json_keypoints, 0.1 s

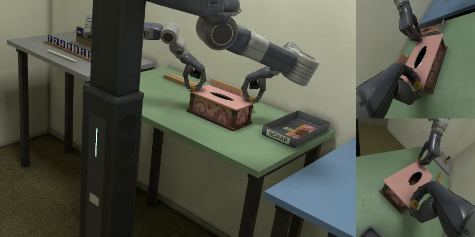R 510 -106 111, 0 0 -100, -24 97 0, 18, tips 14 30 124, 24 62 125, 7 64 125, -10 40 61, -21 40 55. L 404 112 111, -1 0 -100, -78 62 1, 19, tips 15 -29 124, 24 -63 125, 6 -62 124, -10 -40 62, -21 -40 56. Base. Camera -1059 -1070 764, 70 60 -39, 68 -73 10
{"right": {"points": [509.9, -105.8, 230.6, 514.2, -124.6, 110.6, 505.0, -87.5, 110.6], "thumb": [14.4, 29.6, 124.1], "index": [23.9, 61.7, 124.9], "middle": [6.6, 64.0, 124.7], "ring": [-9.7, 39.8, 60.5], "little": [-21.1, 39.6, 54.7]}, "left": {"points": [404.5, 111.2, 231.2, 388.5, 123.8, 111.4, 418.7, 99.8, 111.0], "thumb": [15.3, -29.2, 123.5], "index": [23.7, -63.5, 125.1], "middle": [5.8, -62.1, 124.3], "ring": [-9.9, -39.8, 61.7], "little": [-20.8, -39.6, 55.8]}, "base": [0.0, 0.0, 0.000]}

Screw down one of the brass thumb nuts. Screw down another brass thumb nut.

{"right": {"points": [510.6, -106.2, 231.0, 508.6, -118.0, 111.0, 511.6, -94.7, 111.0], "thumb": [16.0, 39.7, 122.1], "index": [22.9, 57.6, 123.9], "middle": [6.4, 60.0, 123.7], "ring": [-9.7, 39.9, 58.4], "little": [-21.1, 40.6, 52.7]}, "left": {"points": [405.0, 112.1, 230.8, 398.2, 122.3, 110.9, 410.0, 102.1, 110.8], "thumb": [15.5, -41.9, 120.6], "index": [22.6, -55.8, 122.9], "middle": [5.8, -56.1, 122.2], "ring": [-9.9, -40.3, 58.7], "little": [-20.8, -39.6, 53.9]}, "base": [0.1, 0.2, 0.000]}
